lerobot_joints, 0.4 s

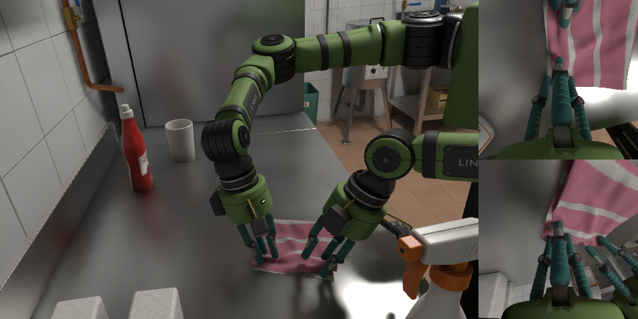R joints 86 57 -100 81 -75 74 -65, 497 -310 20, -8 25 -97, -99 8 10, 20. L joints 82 -10 -99 73 74 -59 51, 462 -218 28, 19 -36 -91, -61 -77 18, 34. Torso joints 721. Camera 888 3 476, -65 -60 -46, -65 76 -7
{"right_j1.pos": 85.6, "right_j2.pos": 57.2, "right_j3.pos": -100.4, "right_j4.pos": 81.1, "right_j5.pos": -74.6, "right_j6.pos": 74.4, "right_j7.pos": -64.6, "right_grip.pos": 20, "left_j1.pos": 82.1, "left_j2.pos": -9.7, "left_j3.pos": -98.6, "left_j4.pos": 73.0, "left_j5.pos": 74.2, "left_j6.pos": -58.6, "left_j7.pos": 51.4, "left_grip.pos": 34, "t1.pos": 720.8}

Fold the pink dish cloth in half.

{"right_j1.pos": 86.2, "right_j2.pos": 55.8, "right_j3.pos": -100.0, "right_j4.pos": 80.3, "right_j5.pos": -74.4, "right_j6.pos": 75.3, "right_j7.pos": -63.7, "right_grip.pos": 30, "left_j1.pos": 82.2, "left_j2.pos": -10.6, "left_j3.pos": -97.3, "left_j4.pos": 68.5, "left_j5.pos": 76.2, "left_j6.pos": -59.0, "left_j7.pos": 46.8, "left_grip.pos": 53, "t1.pos": 720.8}
